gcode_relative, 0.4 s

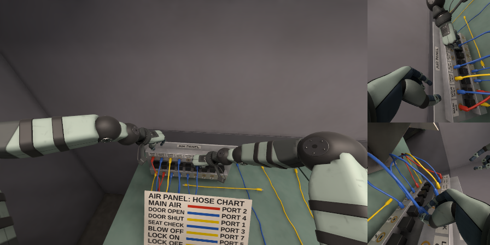R 546 -19 1029, 35 6 -94, 6 99 9, 3, tips 13 28 104, 14 49 106, 6 38 53, -9 36 47. L 525 171 1182, 28 19 -94, -70 71 -7, 16, tips 13 -19 105, 13 -59 105, 6 -37 62, -8 -34 56. Base. Camera 143 10 1596, 81 9 -58, 11 -99 0

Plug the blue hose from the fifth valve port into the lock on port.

T1 G91 G1 X3.6 Y-1.4 Z1.0 A0.0 B-1.8 C-0.5 S0.0
T2 G91 G1 X0.0 Y0.0 Z0.0 A0.0 B0.0 C0.0 S16.4
